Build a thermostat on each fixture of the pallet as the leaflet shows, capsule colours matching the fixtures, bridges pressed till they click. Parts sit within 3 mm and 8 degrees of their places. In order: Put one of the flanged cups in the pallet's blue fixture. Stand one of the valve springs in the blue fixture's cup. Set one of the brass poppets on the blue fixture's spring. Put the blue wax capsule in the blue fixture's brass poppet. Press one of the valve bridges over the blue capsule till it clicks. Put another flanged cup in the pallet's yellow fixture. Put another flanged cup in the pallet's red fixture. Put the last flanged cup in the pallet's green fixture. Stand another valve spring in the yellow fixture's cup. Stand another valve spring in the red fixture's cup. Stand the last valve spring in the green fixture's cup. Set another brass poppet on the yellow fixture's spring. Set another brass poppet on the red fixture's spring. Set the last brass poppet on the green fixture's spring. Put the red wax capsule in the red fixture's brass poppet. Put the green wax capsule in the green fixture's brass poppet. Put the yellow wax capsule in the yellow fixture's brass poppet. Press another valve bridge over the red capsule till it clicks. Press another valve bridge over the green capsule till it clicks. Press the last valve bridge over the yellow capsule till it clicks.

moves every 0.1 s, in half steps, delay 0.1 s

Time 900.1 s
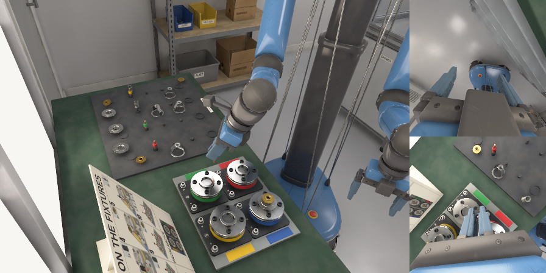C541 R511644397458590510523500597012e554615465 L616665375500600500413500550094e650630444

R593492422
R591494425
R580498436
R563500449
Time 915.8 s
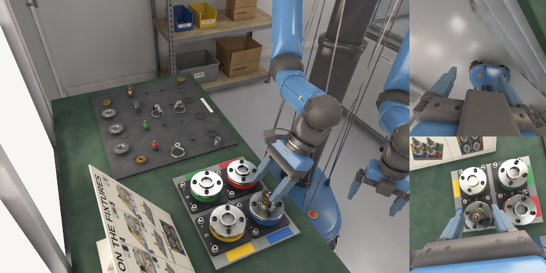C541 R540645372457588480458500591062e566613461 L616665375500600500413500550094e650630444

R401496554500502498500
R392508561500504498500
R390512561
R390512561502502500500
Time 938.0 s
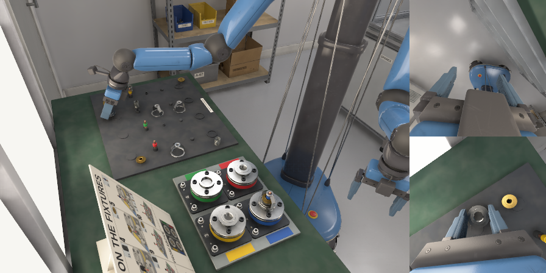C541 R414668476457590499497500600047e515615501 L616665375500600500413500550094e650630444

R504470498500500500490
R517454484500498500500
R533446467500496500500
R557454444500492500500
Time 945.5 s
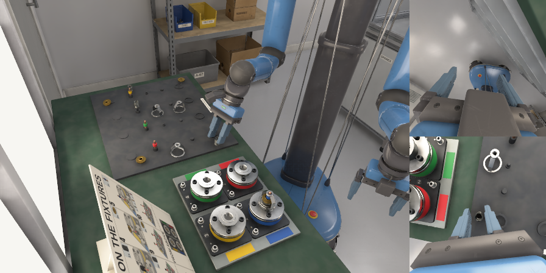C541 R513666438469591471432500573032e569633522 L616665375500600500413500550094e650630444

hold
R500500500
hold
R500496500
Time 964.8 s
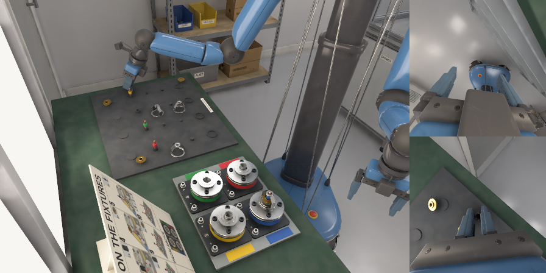C541 R426667518459591510525500597018e529625516 L616665375500600500413500550094e650630444

R503442494
R509426485
R517434470
R527452453
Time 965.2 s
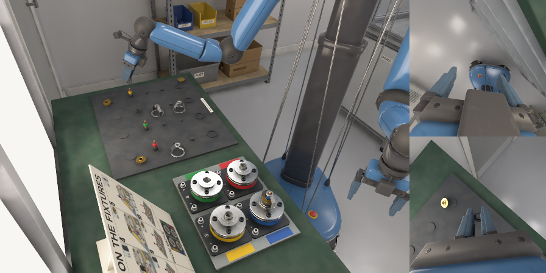C541 R427654516459590510525500597018e528624515 L616665375500600500413500550094e650630444

R541474432
R550490415
R557498402
R560498398
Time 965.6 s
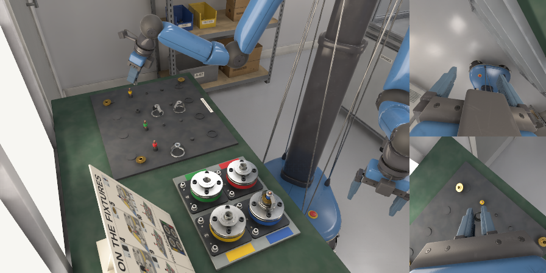C541 R437649499459590510525500597018e533626511 L616665375500600500413500550094e650630444

R562498395
R562496395500498500500
R562496395
R562498395
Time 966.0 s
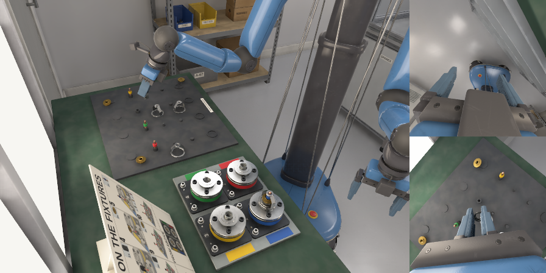C541 R451648476458590510524500597018e540628505 L616665375500600500413500550094e650630444

R560498396
R560496396
R562496395
R562496395
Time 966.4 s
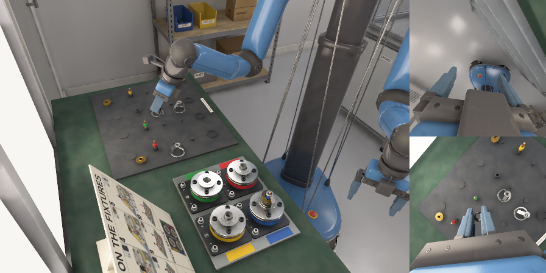C541 R465647452458590510524500597018e543627497 L616665375500600500413500550094e650630444

R562496395
R560496396
R560496396
R562496395
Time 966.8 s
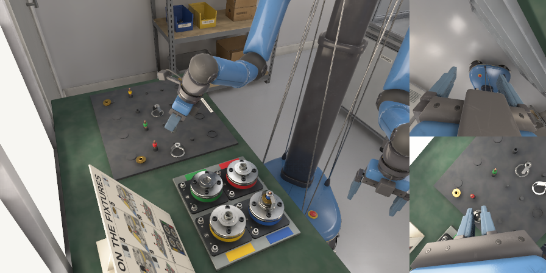C541 R479647429458590511524500597018e544624486 L616665375500600500413500550094e650630444

R562496395
R560496396
R560496398
R559496404
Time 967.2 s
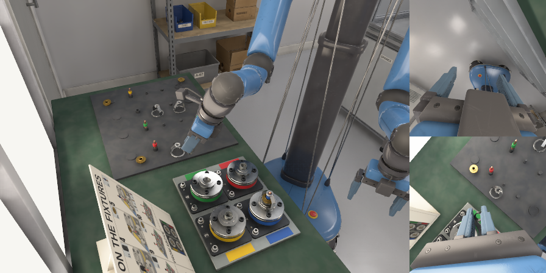C541 R493646405458590511524500597018e546618472 L616665375500600500413500550094e650630444

R547504423
R533514444498498498500
R517518468
R505516489
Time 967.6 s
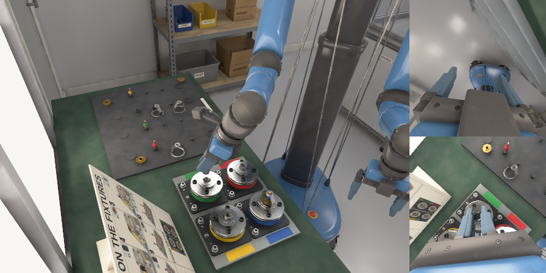C541 R503648390459591510523500597018e549610460 L616666375500600500413500550094e650630444

R500512500500500500500
hold
R500500500
hold
hold
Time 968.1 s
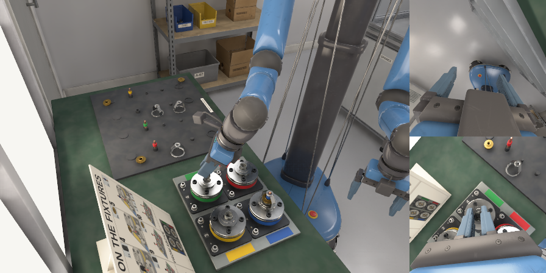C541 R503650389459591510523500597018e549609459 L616665375500600500413500550094e650630444

hold
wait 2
R500506500
R500514500
R502518500
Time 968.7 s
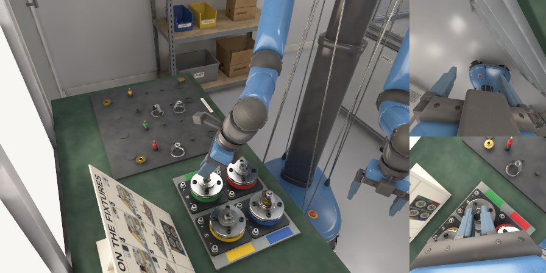C541 R503651389459591510523500597018e549609459 L616665375500600500413500550094e650630444

R502520502
R500518502
R500514500
R500508500
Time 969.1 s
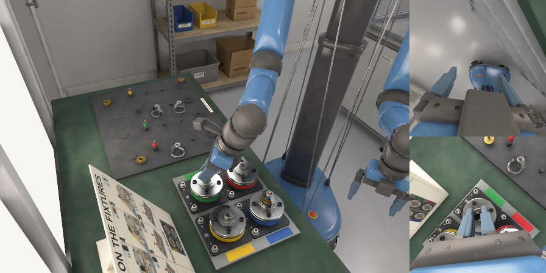C541 R503655389459591510523500597018e550610460 L616665375500600500413500550094e650630444

hold
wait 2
R500500500500500500512
hold
hold
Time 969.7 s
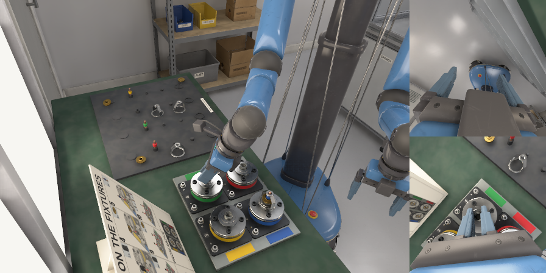C541 R503656389459591510523500597018e550610460 L616665375500600500413500550094e650630444

hold
hold
hold
R500490502
R500476502
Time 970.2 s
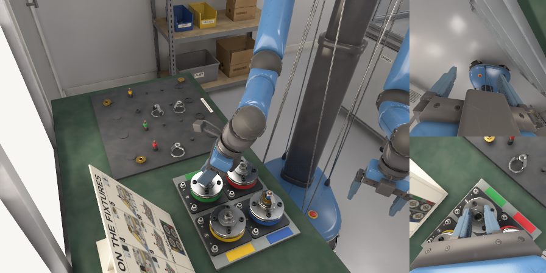C541 R503656389459591510523500597030e550610460 L616665375500600500413500550094e650630444

R497468514500500500513
R491462533500500502500
R482472562
R473488593502502504500
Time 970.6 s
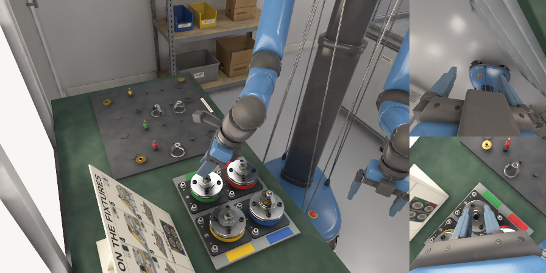C541 R502650392458590510523500597030e550612462 L616666375500600500413500550094e650630444

R467500614503504506500
R466504620503506506500
R468506622502506504500
R468506624502508504500
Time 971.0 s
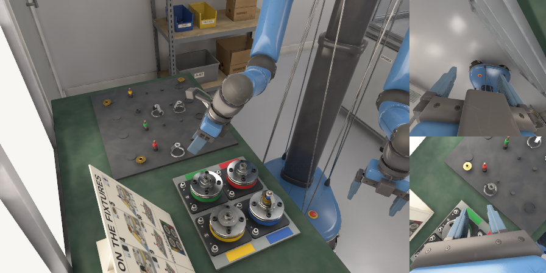C541 R495648416455589511526500597043e550623479 L616665375500600500413500550094e650630444

R470506624502512504500
R470506624502514504500
R472504623502516502500
R474504625502518502500
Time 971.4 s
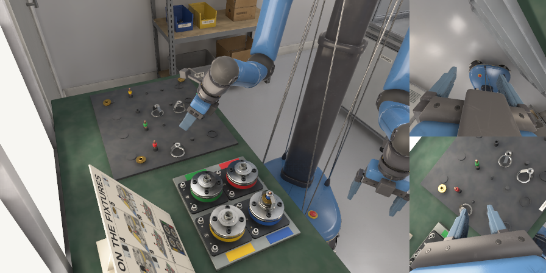C541 R489650443455588515533500594043e554630497 L616665375500600500413500550094e650630444

R476506625502522502500
R479506627500524500500
R481504627500526500500
R482504626502528500500
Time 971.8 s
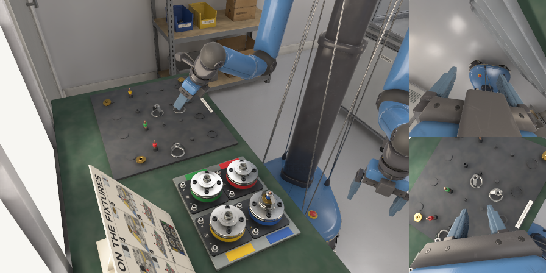C541 R483651471457588522547501588043e559632510 L616665375500600500413500550094e650630444

R486504626500528498500
R488504626500530498500
R490504626500532498500
R495506627498534498500
